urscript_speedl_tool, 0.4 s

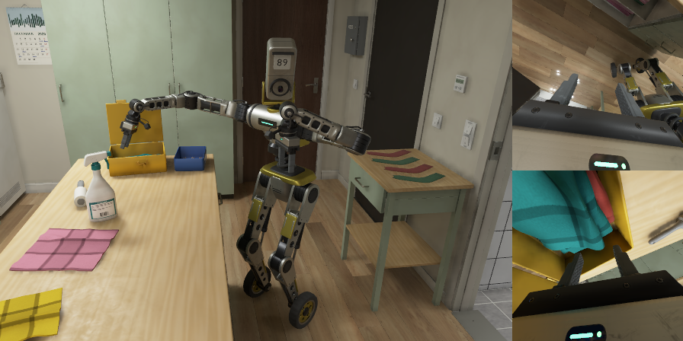R -651 614 1843, -34 92 -19, 3 -19 -98, 55. L 118 524 1352, 0 100 0, -37 1 93, 70. Base. Camera 746, 0 37 93, 100 -1 0

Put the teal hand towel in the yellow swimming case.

speedl(in_tool([0.010, -0.008, 0.102, -0.18, 0.04, 0.08]), a=5) # right
rq_move(126) # right
speedl(in_tool([0.000, 0.000, 0.000, 0.00, 0.00, 0.00]), a=5) # left
rq_move(94) # left
set_base([0.000, 0.000, 0.000])
